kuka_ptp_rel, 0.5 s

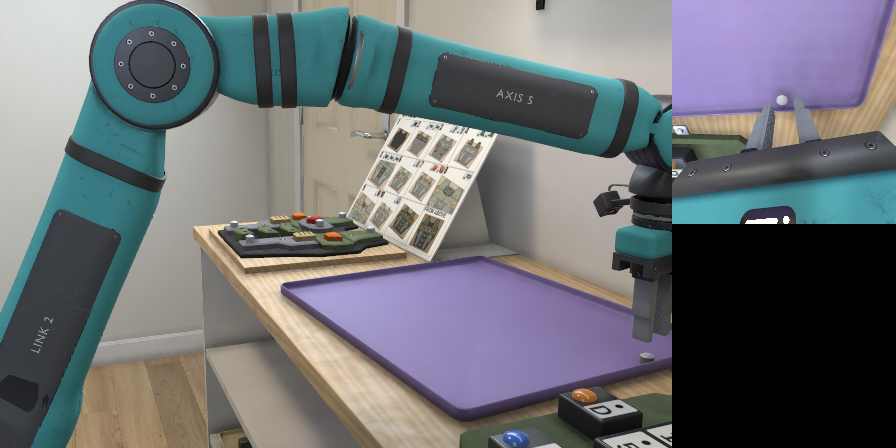R joints 2 19 83 0 78 60, 843 -32 49, 0 0 -100, 88 47 0, 26. Base. Camera 372 -739 333, 14 97 -21, 99 -14 0

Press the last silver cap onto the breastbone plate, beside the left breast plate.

PTP_REL {A1 0.16, A2 -0.21, A3 0.87, A4 0.00, A5 -0.66, A6 -0.16}
